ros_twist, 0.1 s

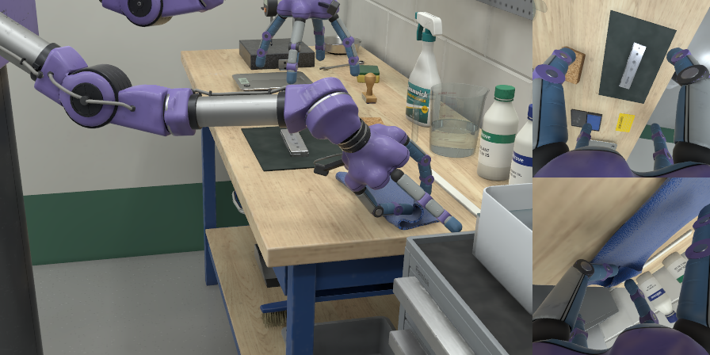R 915 -348 934, 65 25 -72, 67 26 69, 24, tips 0 -21 178, 144 0 159, 0 22 179, -141 0 162. L 736 47 1086, 0 0 -100, -34 -94 0, 195, tips 0 110 179, 110 0 179, 0 -110 179, -110 0 179. Camera 634 -1605 1494, 1 92 -38, 100 0 1

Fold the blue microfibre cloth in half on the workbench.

right_twist: {linear: {x: 0.018, y: -0.003, z: 0.061}, angular: {x: 0.00, y: 0.00, z: 0.00}}
right_gripper: {position: 0.014}
right_thumb: {thumb_x: 0.000, thumb_y: 0.053, thumb_z: -0.024}
right_index: {index_x: -0.033, index_y: 0.000, index_z: 0.021}
right_middle: {middle_x: 0.000, middle_y: -0.057, middle_z: -0.030}
right_ring: {ring_x: 0.029, ring_y: 0.000, ring_z: 0.024}
left_twist: {linear: {x: 0.000, y: 0.000, z: 0.000}, angular: {x: 0.00, y: 0.00, z: 0.00}}
left_gripper: {position: 0.195}
left_thumb: {thumb_x: 0.000, thumb_y: 0.000, thumb_z: 0.000}
left_index: {index_x: 0.000, index_y: 0.000, index_z: 0.000}
left_middle: {middle_x: 0.000, middle_y: 0.000, middle_z: 0.000}
left_ring: {ring_x: 0.000, ring_y: 0.000, ring_z: 0.000}
